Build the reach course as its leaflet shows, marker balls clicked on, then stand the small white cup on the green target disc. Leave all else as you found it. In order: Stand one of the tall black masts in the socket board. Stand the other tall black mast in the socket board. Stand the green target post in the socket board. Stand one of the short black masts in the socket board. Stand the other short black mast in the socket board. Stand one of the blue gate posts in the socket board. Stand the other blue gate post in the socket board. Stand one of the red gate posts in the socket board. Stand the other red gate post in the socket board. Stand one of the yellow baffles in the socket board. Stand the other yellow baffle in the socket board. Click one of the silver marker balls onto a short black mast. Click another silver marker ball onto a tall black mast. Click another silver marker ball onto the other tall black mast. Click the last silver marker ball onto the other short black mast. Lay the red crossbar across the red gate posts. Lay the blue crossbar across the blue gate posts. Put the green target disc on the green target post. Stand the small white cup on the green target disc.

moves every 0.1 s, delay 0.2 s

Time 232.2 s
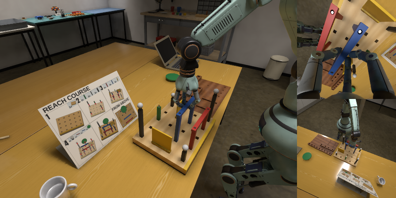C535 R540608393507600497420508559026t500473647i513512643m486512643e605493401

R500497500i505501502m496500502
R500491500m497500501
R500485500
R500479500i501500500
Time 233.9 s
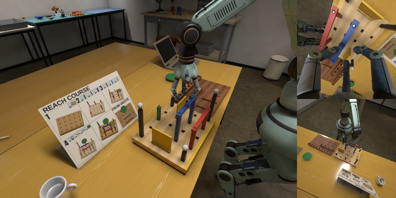C535 R536595397507600497420507559042t500471647i525515646m475514646e606490406

B525495499
hold
hold
hold
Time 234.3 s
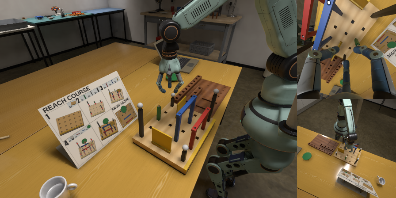C535 R523596411508600497420508559042t500471647i525515646m475514646e594490418

hold
hold
hold
hold
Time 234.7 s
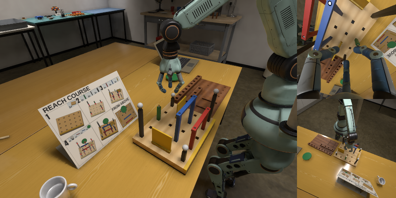C535 R524596410507600497420507560042t500471647i525515646m475514646e595490418

hold
hold
R502499509t500492500i508504500m493505500
R504499519t500480500i518510500m482511500
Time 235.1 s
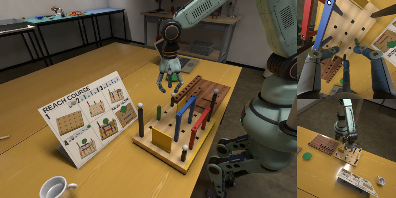C535 R524596410507600497420508560042t500471647i525515646m475514646e594490418

R506503532t500470500i527515500m473516500
R507508541500499501500t500465500i532518500m468518500
R508511546501499501500t500472500i526515500m474515500
R509513548m484509499
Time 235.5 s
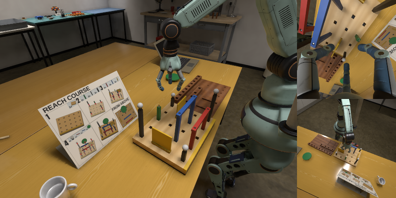C535 R525596418507600497420508559078t500452647i540523647m460523647e596489421

R509515548501499501500t500492499i507504499
R509516548
R510516549
R509516548501499501500t500501500
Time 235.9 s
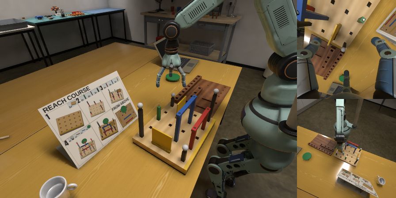C535 R529603442505600497419506558137t500423647i566538647m434538647e596491430

R509516548t500501500
R509516547
R509516547501499501500
R509517547
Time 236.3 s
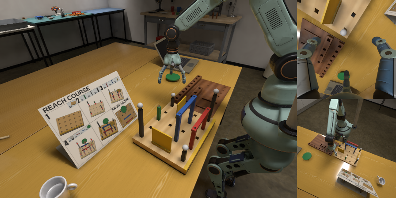C535 R533609460505600497418505557137t500423647i567538647m434538647e594494437

R509517548
R509517548502499500500
R509517548502499501500
R509517547
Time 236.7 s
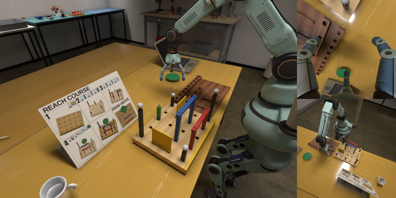C535 R536617481504600497418505557137t500423647i567538647m434538647e592500447

R510517547501500501500
R509517547501499501500
R509517547
R509518547
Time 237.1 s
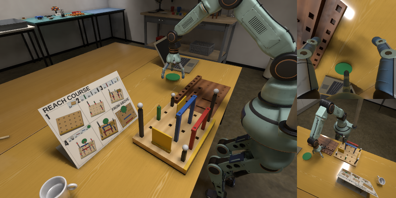C535 R541625505502600498417503556137t500423646i567538647m434538647e591511461

R509518546501499501500
R509518546
R509519547502499501500
R509520546
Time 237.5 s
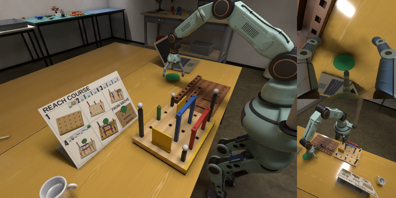C535 R544633526502600498416502554137t500423646i567538647m434538647e591524473

R508520544
R507520540501500501500
R505520527
R503518514
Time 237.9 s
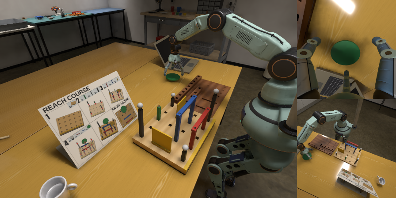C535 R547641544501600499416502554137t500423646i567538647m434538647e592538482

R500511505
hold
hold
hold
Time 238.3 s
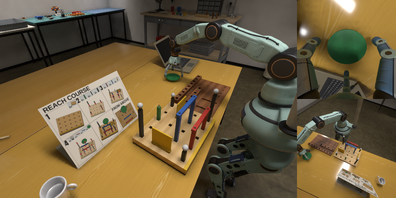C535 R549648552500600499416501554137t500423646i567538647m434538647e593549486

hold
R500508500
R500515500
R500517500
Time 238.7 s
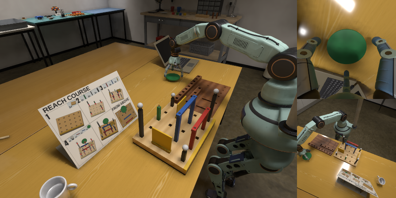C535 R549648552500600500416500554137t500423646i567538647m434538647e593550486

R500515500
R500509500
hold
hold
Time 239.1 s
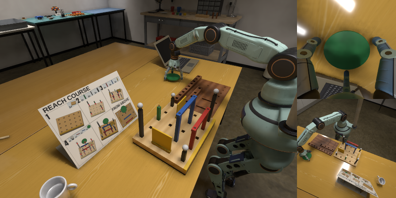C535 R549655552500600500416500554137t500423646i567538647m434538647e593554487

hold
Rt500512500i490494500m510494500
hold
Rt500510500i490495500m510494500
Rt500505500i497498500m503498500
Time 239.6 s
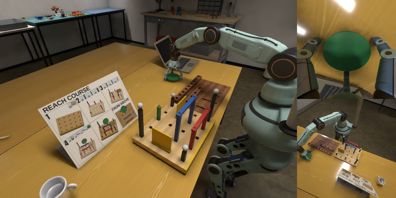C535 R549655552500600500416500554132t500426647i564537647m436537647e593554487

Rt500496501i497498501m503498501
Rt500502501i489493501m511494501
Rt500509502i481489501m519489501
Rt500512501i479489500m520489500
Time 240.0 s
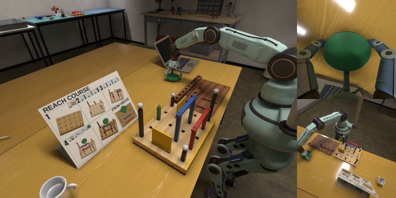C535 R549655552500600500416500554117t500434647i558533647m443533647e593554487

R500495499
R499485498
R497475489m520491500
R492471474
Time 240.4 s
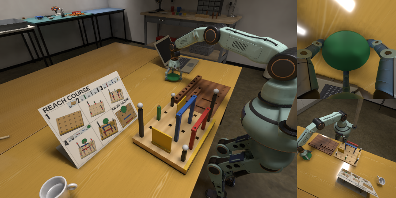C535 R549655552500600500416500554114t500433647i556531647m445530647e593554487

R489472461
R487476455
R486480452499501500500
R486482451
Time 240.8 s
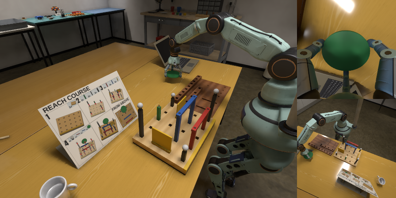C535 R546643541500600500416500554113t500433647i556531647m445530647e591537481

R486483450
R486485449499501499500
R486486450
R486486450
